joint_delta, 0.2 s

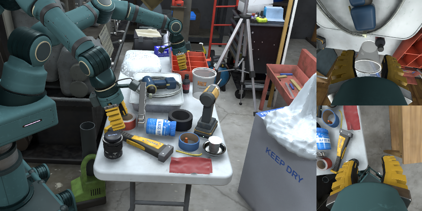R joints -86 73 -58 96 -113 -44 136, 453 256 247, 24 24 -94, 71 -70 0, 54. L joints 111 59 66 58 -54 56 -19, 171 860 168, 24 18 -95, -67 74 -3, 58. Torso joints 106. Camera 1095 -238 772, -60 62 -51, 70 72 4

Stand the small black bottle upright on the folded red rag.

R500500500500500500500499 L498532510435519507455496
